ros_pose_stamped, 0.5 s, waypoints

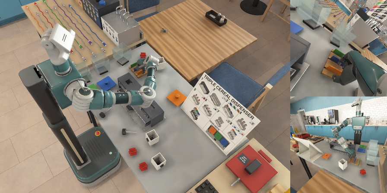R 581 82 47, 0 8 -100, 8 99 8, 22, tips 15 21 125, 15 74 126, 6 43 74, -10 40 66, -22 39 59. Base. Camera -67 -862 1320, 34 47 -82, 81 -59 0
pose: {position: {x: 0.5814, y: 0.0823, z: 0.0474}, orientation: {x: -0.041, y: -0.998, z: -0.038, w: 0.003}}
gripper: {position: 0.0222}
thumb: {thumb_x: 0.0152, thumb_y: 0.0214, thumb_z: 0.1248}
index: {index_x: 0.0151, index_y: 0.0738, index_z: 0.1257}
middle: {middle_x: 0.0060, middle_y: 0.0433, middle_z: 0.0739}
ring: {ring_x: -0.0098, ring_y: 0.0400, ring_z: 0.0658}
little: {little_x: -0.0217, little_y: 0.0392, little_z: 0.0592}
base: {forward: 0.0000, left: 0.0000, turn_left: 0.000}

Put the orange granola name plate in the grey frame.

pose: {position: {x: 0.5812, y: 0.0819, z: 0.0475}, orientation: {x: -0.041, y: -0.998, z: -0.038, w: 0.002}}
gripper: {position: 0.0119}
thumb: {thumb_x: 0.0152, thumb_y: 0.0280, thumb_z: 0.1245}
index: {index_x: 0.0153, index_y: 0.0650, index_z: 0.1254}
middle: {middle_x: 0.0060, middle_y: 0.0434, middle_z: 0.0739}
ring: {ring_x: -0.0098, ring_y: 0.0400, ring_z: 0.0668}
little: {little_x: -0.0215, little_y: 0.0392, little_z: 0.0593}
base: {forward: -0.0002, left: 0.0000, turn_left: 0.000}
